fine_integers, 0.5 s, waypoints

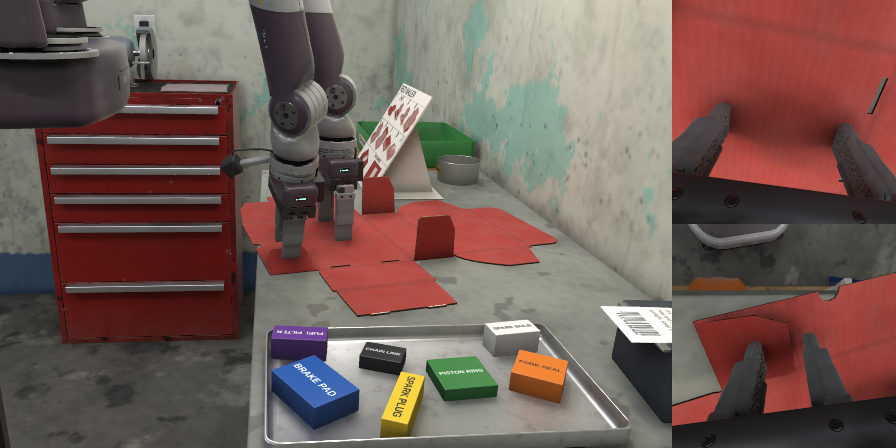R 367 -61 27, 0 27 -96, -2 96 27, 35. L 474 42 15, 1 0 -100, 0 100 0, 93. Base. Camera 163 -927 358, 29 90 -32, 95 -30 3
36667,-6099,2672,-382,31097,4231,3518,47409,4157,1488,6,31318,4,9344,0,0,0

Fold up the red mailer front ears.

36782,-6625,4001,-362,31142,4284,2921,47318,4324,2515,128,31325,-107,9400,31,46,-1
